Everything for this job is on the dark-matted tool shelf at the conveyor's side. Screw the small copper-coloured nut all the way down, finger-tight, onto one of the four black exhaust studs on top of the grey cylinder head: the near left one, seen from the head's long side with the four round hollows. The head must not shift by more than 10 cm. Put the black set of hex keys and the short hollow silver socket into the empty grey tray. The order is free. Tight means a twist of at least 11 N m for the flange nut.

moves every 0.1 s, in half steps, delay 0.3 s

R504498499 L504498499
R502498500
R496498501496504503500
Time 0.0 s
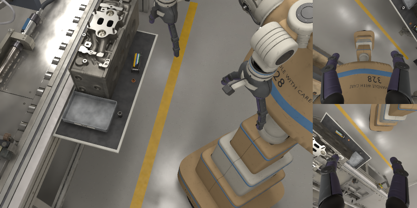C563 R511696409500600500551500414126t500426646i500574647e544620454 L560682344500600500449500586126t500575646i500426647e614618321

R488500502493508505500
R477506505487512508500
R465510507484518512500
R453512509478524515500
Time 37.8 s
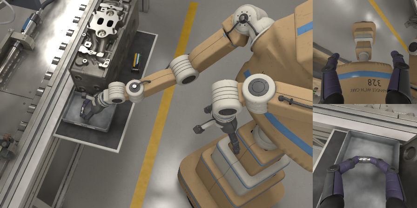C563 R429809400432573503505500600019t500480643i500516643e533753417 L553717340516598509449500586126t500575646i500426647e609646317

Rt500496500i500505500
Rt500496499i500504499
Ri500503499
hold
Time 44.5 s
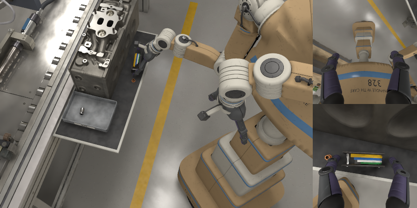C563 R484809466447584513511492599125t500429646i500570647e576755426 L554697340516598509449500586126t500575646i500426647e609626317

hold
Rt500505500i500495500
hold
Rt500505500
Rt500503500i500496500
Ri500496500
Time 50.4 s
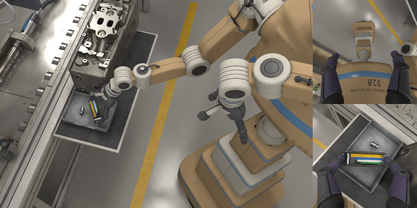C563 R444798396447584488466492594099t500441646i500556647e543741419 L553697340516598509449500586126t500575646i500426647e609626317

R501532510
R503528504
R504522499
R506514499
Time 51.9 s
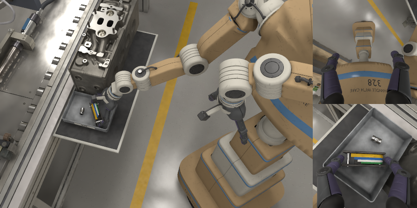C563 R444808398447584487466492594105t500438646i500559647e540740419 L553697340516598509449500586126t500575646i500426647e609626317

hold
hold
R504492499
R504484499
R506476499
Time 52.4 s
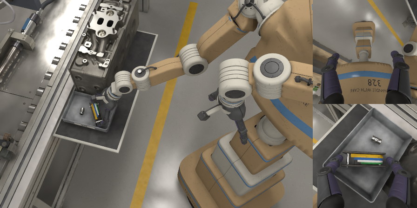C563 R444808398447584488466492594111t500436646i500563647e540740419 L553697340516598509449500586126t500575646i500426647e609626317

R506466499
R506456499
R513448492500504500500
R526448486500510498500e516510500
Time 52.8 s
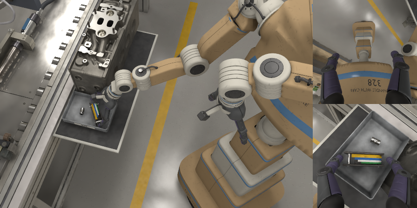C563 R444805398447584487466492594111t500436646i500563647e541741419 L553697340516598509449500586126t500575646i500426647e609626317

R556462478497522494500
R584480478495532491500
R593492489494538487500
R592498505494538487500
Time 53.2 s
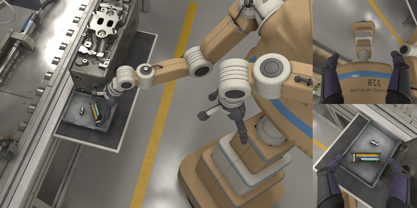C563 R450795395448585491474494596111t500436646i500563647e547744419 L553697340516598509449500586126t500575646i500426647e609626317

R578504538496532486500
R562508568498524488500
R547510588501516490500
R533508594501512492500
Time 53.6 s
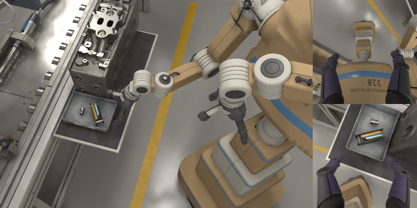C563 R467794395453588498496500600111t500436646i500563647e555749422 L554697340516598509449500586126t500575646i500426647e609626317

R530508597501510492500
R527506593501510492500
R526504585501510492500
R523504580501508492500
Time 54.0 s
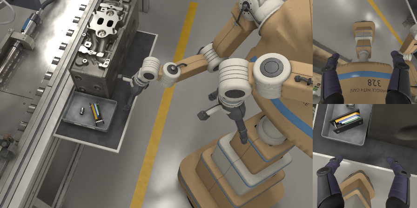C563 R477797417459591503508501600111t500436646i500563647e564753432 L553697340516598509449500586126t500575646i500426647e609626317

R517504566501506494500
R516504558501506496500
R512502545502506498500
R511502533
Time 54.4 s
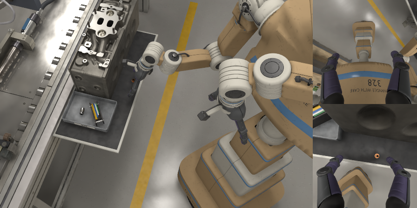C563 R481799432464593504513501599111t500436646i500563647e567754434 L554697340516598509449500586126t500575646i500426647e609626317

R506500517
hold
hold
hold
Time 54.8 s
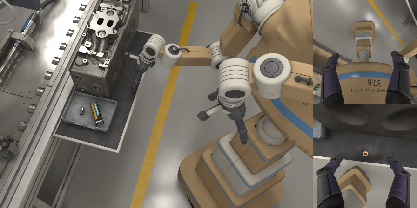C563 R483800441466594506516500599111t500436646i500563647e569754435 L553697340516598509449500586126t500575646i500426647e609626317

Rt500498500i500502500
Rt500495500i500505500
Rt500492500i500508500
Rt500493500i500509500
Rt500494500
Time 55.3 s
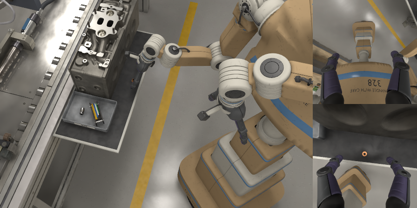C563 R483800441466594506516500599115t500434646i500565647e569754435 L553697340516598509449500586126t500575646i500426647e609626317

hold
hold
hold
R498504502500502500500t500506500i500494500
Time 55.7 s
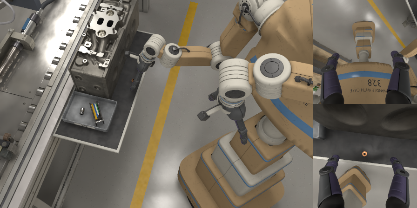C563 R483800441466594506516500599126t500425646i500574646e569754435 L553697340516598509449500586126t500575646i500426647e609626317

R494512503t500512500i500488500
R492512501t500511500i500488500
R492512501500500500500t500510500i500489500
R494514501t500507500i500489500
R492514501500502500500t500506500i500489500
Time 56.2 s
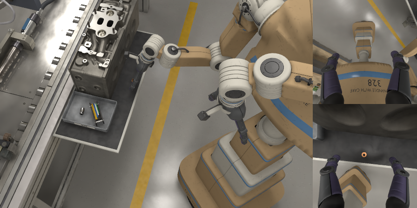C563 R482802442466594506517500598116t500434647i500566647e568754433 L553697340516598509449500586126t500575646i500426647e609626317

R494514501t500505500i500489500
R494514501t500506499i500489498
R498516500t500507499i500488494
R502518500t500508499i500488489
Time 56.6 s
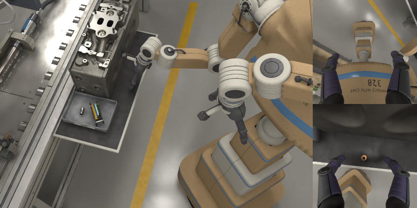C563 R480806442467594506518500598093t500443647i500553647e566753430 L553697340516598509449500586126t500575646i500426647e609626317

R504520497t500508499i500487486
R504520497t500508496i500489489e499500496
R502518500t500508493i500489494
R504522501t500511490i500490498
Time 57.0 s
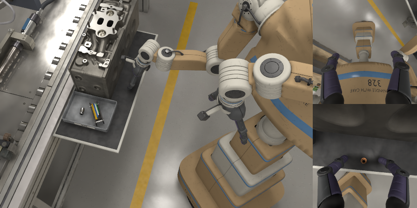C563 R479810443467594506518500598069t500452646i500537639e565753427 L553697340516598509449500586126t500575646i500426647e609626317

R506522503t500516488i500494499
R508522503t500516492i500495500
R507516505t500512496i500496500
R505510503t500507500
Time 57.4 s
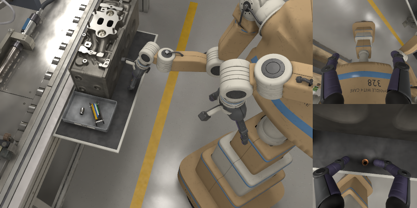C563 R479813442466594505518501598050t500458637i500524631e565753426 L554697340516598509449500586126t500575646i500426647e609627317

Rt500505501
Rt500507501
Rt500505500i500496499
Rt500509497i500488495
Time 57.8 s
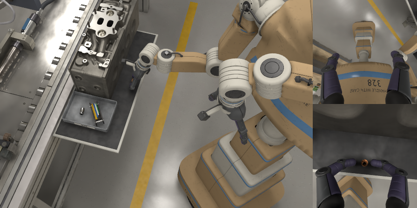C563 R479815442466594506518501598030t500473629i500520630e565753426 L554697340516598509449500586126t500575646i500426647e609627317

R506504501t500511495i500483491
Rt500508498i500489495
Rt500504500i500495499
Rt500501502i500500502
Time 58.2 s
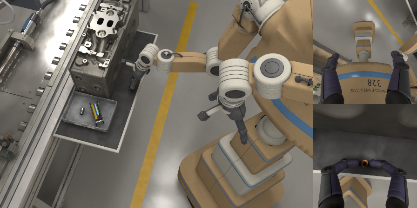C563 R479815442467594506518500598015t500482627i500513627e565753426 L553697340516598509449500586126t500575646i500426647e609627317

Rt500499502i500501502
Rt500501501i500498501
Rt500502501
R504496499
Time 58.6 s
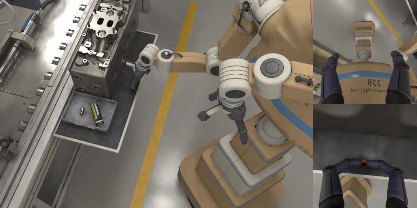C563 R479815442466594506518500598011t500484627i500511627e565753426 L554697340516598509449500586126t500575646i500426647e609626317

R504492499i500497500
R504486499t500502500i500496499
R504478499t500502500i500497499
R504474499i500498499
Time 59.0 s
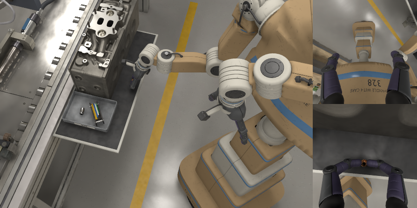C563 R479815442467594506518500598010t500485628i500511629e565753427 L553697340516598509449500586126t500575646i500426647e609627317

R502474500
R502482500
Rt500501500
R502496500
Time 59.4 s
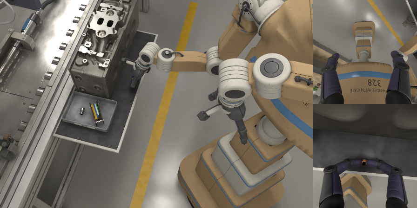C563 R479812442467594506518500598010t500485629i500511629e566753428 L553697340516598509449500586126t500575646i500426647e609626317

hold
L504496499
R504486499e495488493 L504488499e496494501
R504472499e492472487 L504474499e496478501
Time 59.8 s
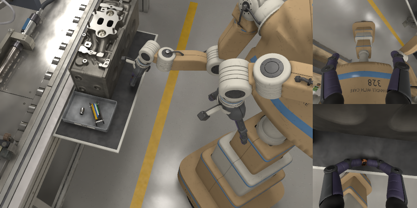C563 R479810442467594506518500598010t500485629i500511629e566753428 L553697340516598509449500586126t500575646i500426647e609626317

R502456498e490458485 L504458497e496464501
R502446498e488454490 L506448497e496460501
R504444499e489452491 L506444499e496460501
R504450499e490454489 L504450501e496462501
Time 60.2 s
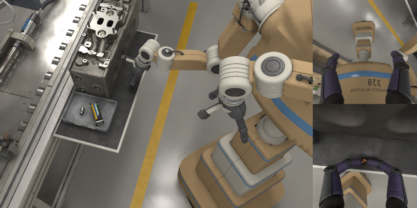C563 R479807442467594506518500598010t500485630i500511629e565751427 L553695340516598509449500586126t500575646i500426647e609624317

R502454500e490454489 L504456499e496462501
R502456500e490454489 L504460497e494462501
R502458500e490452487 L504460499e494462499
R504468499e489452479 L506468499e494464499
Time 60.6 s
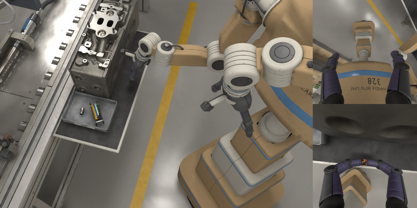C563 R479796442466594506518500598010t500485630i500511629e563739424 L553683340516598509449500586126t500575646i500426647e609612317

R504480499e489466479 L506482499e494478499
hold
hold
hold
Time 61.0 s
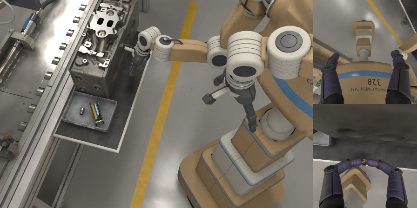C563 R479788442467594506518500598010t500485630i500511629e562729421 L553676340516598509449500586126t500575646i500426647e609604317

hold
R505468505501502504500
R505438509501502508500
R508416513503502510500
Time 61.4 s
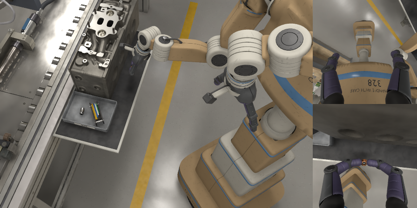C563 R479788442467594506518500598010t500485630i500511629e562729420 L553676340516598509449500586126t500575646i500426647e609605317

R510402515503504510500
R508394517502504512500t500502499i500496498
R505396520499502510500e477472637
R492398527t500503499i500495498e459458611
